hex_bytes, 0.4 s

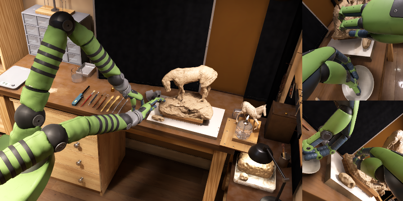R 76 1054 1277, 57 76 33, 33 -57 75, 25, tips 31 103 118, 25 139 132, 2 147 135. L -37 1075 1344, -7 100 -2, -91 -7 -40, 17, tips 15 -25 146, 23 -57 144, 6 -57 144. Camera 1895, 3 59 81, 100 -5 0

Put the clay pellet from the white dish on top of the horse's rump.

7FC8087F58008017FFCBB8008008008008008008077D183A8027FC81780380C7FFEB07FF7CD8027FF83D7FE80083B800
